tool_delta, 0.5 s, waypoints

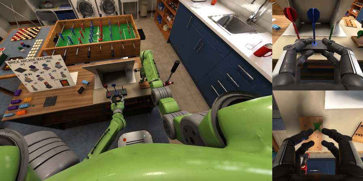R 72 689 523, 0 100 0, -20 0 98, 20, tips 19 -18 147, 18 18 146, -18 17 146, -18 -17 146. L -154 672 324, -17 34 92, 98 0 19, 20, tips 18 18 146, 18 -18 147, -18 -18 147, -18 18 147. Base. Camera 1544, 0 87 49, 100 0 0

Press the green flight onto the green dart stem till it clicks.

R501501500500500500501t500499500i500500500m500500500r500500500 L500500500500500500499t500500500i500500500m500500500r500500499 B500500500
